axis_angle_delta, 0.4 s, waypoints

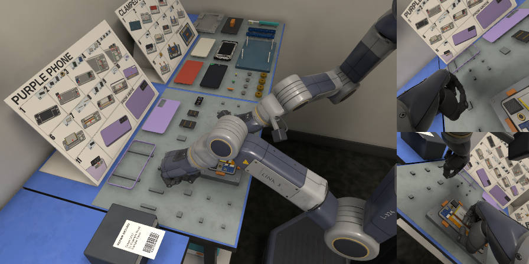R 423 11 27, 2 0 -100, 98 18 2, 0, tips 17 37 106, 18 58 107, 6 43 73, -10 40 65, -21 39 59. L 532 148 35, 0 0 -100, -100 0 0, 0, tips 18 -40 106, 19 -51 107, 7 -44 64, -10 -43 57, -22 -41 52. Base. Camera 346 537 636, 23 -67 -71, -95 -30 -3

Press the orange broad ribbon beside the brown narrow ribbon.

right position: -0.2 1.3 -0.1; rotation: 0.03 0.27 0.96 4.8; thumb: 0.0 0.4 0.0; index: 0.1 -0.7 0.1; middle: 0.0 0.0 0.2; ring: 0.0 0.0 0.2; little: 0.1 0.0 0.1
left position: 0.0 0.0 0.0; thumb: 0.0 -0.4 -0.2; index: 0.1 0.3 -0.2; middle: 0.0 0.0 0.0; ring: 0.0 0.0 0.0; little: 0.1 0.1 0.1
base: 0.0 0.0 0.0
